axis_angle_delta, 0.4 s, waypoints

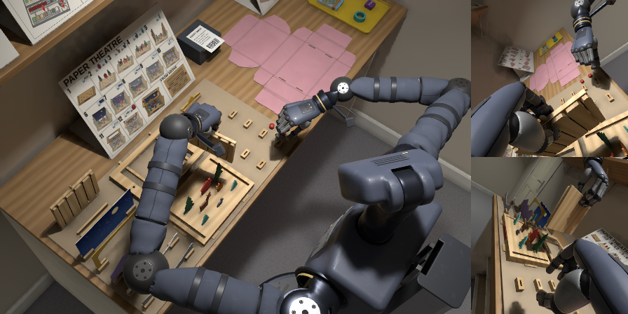R 399 -261 946, 21 37 -91, 44 79 42, 17, tips 14 24 124, 15 69 126, 6 43 74, -10 40 66, -21 39 60. L 524 -53 1089, 6 -16 -99, -10 98 -16, 9, tips 15 -34 124, 20 -58 126, 4 -57 125, -13 -56 121, -28 -55 109. Base. Camera 83 539 2194, 27 -45 -85, -80 -60 7

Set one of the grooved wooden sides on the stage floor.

right position: 0.0 0.0 0.0; gripper: 1.7; thumb: 0.0 0.0 0.0; index: 0.0 0.0 0.0; middle: 0.0 0.0 0.0; ring: 0.0 0.0 0.0; little: 0.0 0.0 0.0
left position: -3.8 -3.4 -7.0; rotation: -0.05 -0.10 -0.99 9.2; gripper: 0.0; thumb: -0.1 -2.0 -0.7; index: 0.0 1.3 -0.5; middle: 0.0 0.3 -0.1; ring: 0.1 0.3 -0.1; little: 0.0 0.0 0.0
base: 0.0 0.0 0.0
